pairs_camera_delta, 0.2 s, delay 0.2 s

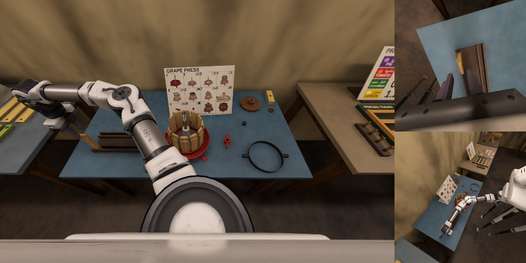R -551 -1 640, 0 59 81, 1 -81 59, 32. Base. Head 0 54. Camera 1466, 0 -58 -81

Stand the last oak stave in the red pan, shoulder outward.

position x=-4 y=+4 z=+12 rotation rx=+0.3 ry=+0.0 rz=+0.0 | base forward=+0 left=+0 turn_left=+0.0
